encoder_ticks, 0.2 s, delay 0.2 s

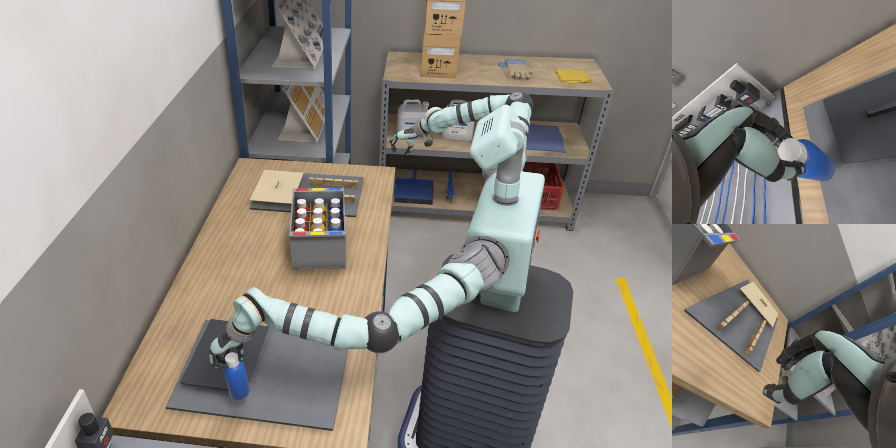R joints 60 113 -75 106 89 -25 24, 457 -531 209, 19 -15 -97, 98 7 18, 33, tips 13 16 105, 18 62 106, 3 62 106. L joints 54 75 -34 58 92 -84 57, 556 586 195, -6 -15 -99, -78 -60 14, 25, tips 13 -15 105, 19 -53 105, 4 -51 105. Torso joints 302. Base. Camera -44 1353 1307, 30 -74 -60, -93 -37 -1
2730,3334,1191,3253,3063,1758,2319,33,13,16,105,18,62,106,3,62,106,2660,2897,1663,2710,3094,1087,2701,25,13,-15,105,19,-53,105,4,-51,105,302,0,0,2048

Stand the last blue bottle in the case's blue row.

2729,3334,1191,3253,3063,1759,2318,33,13,16,105,18,62,106,3,62,106,2779,2918,1670,2731,3166,916,2750,10,14,-33,100,18,-41,102,3,-45,103,302,0,0,2048
